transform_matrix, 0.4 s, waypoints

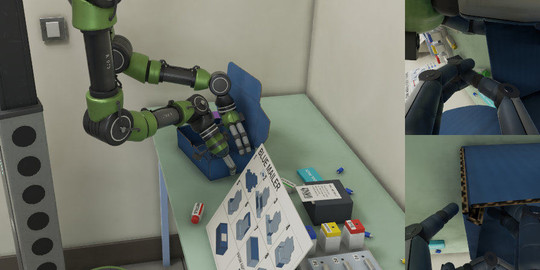R 486 -137 30, 40 9 -91, -9 99 6, 38, tips 0 -28 144, 12 27 146, -12 27 146. L 532 -166 93, -5 -85 -52, 31 48 -82, 0, tips 0 -8 139, 12 -5 146, -12 -6 146. Base. Camera -297 -1551 1043, 39 79 -48, 90 -44 0
right matrix: -0.912 -0.089 0.399 0.486 -0.057 0.994 0.093 -0.137 -0.405 0.062 -0.912 0.030; gripper: 0.038; thumb: 0.000 -0.028 0.144; index: 0.012 0.027 0.146; middle: -0.012 0.027 0.146
left matrix: -0.950 0.307 -0.053 0.532 0.203 0.480 -0.854 -0.166 -0.237 -0.822 -0.518 0.093; gripper: 0.000; thumb: 0.000 -0.008 0.139; index: 0.012 -0.005 0.146; middle: -0.012 -0.006 0.146
base: 0.000 0.000 0.000

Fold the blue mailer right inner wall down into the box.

right matrix: -0.913 -0.089 0.399 0.487 -0.057 0.994 0.094 -0.138 -0.405 0.063 -0.912 0.030; gripper: 0.041; thumb: 0.000 -0.030 0.146; index: 0.012 0.029 0.146; middle: -0.012 0.029 0.146
left matrix: -0.962 0.267 -0.050 0.528 0.195 0.550 -0.812 -0.155 -0.189 -0.792 -0.581 0.068; thumb: 0.000 -0.014 0.135; index: 0.012 0.010 0.138; middle: -0.012 0.010 0.138
